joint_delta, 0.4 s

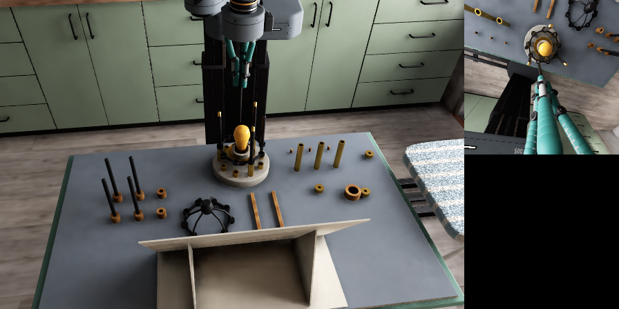R joints 41 -68 5 140 -11 41 -50, 376 -6 274, 0 -1 -100, 92 -38 0, 9. Torso joints 880. Base. Camera 1279 -61 863, -72 3 -69, 3 100 1

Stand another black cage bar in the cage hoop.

R567424577493531412527497 B500500500
